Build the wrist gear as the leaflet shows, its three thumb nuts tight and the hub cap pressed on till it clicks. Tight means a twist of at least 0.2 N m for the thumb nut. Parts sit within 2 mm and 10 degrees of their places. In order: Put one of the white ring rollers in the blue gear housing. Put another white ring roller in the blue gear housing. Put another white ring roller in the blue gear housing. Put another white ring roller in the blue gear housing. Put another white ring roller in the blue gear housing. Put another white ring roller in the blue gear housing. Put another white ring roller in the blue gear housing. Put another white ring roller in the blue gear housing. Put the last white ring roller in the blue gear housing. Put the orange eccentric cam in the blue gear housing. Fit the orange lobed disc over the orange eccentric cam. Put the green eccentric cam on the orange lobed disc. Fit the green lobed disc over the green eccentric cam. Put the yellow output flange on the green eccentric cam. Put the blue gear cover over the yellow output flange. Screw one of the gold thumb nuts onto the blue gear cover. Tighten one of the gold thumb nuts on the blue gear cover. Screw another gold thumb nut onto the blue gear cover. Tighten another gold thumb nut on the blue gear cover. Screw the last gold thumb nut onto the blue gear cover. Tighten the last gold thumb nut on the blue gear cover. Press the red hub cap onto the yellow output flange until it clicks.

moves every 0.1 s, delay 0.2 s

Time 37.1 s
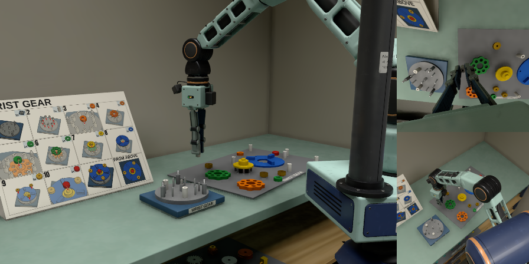C511 R497566537500600500541500591013e559452491

R488500462
R489502466499498500500
R490503471
R494505480
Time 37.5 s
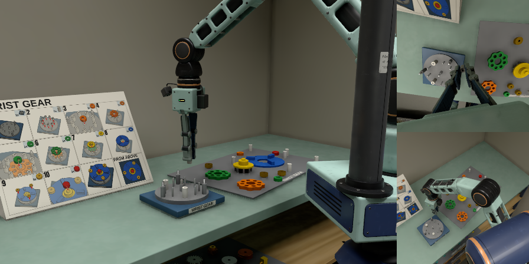C511 R492567522500600500538500593013e557449486

R497507490500499500500
R499508497
R499508499
R499506500
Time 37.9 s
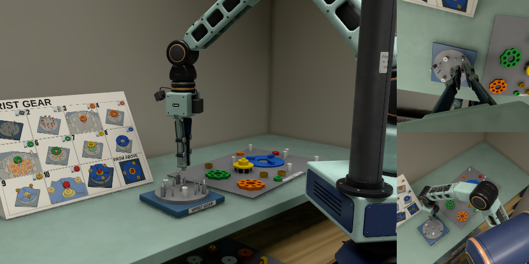C511 R489569513500600500535500594013e555449483

R499503500
R500501500
hold
hold
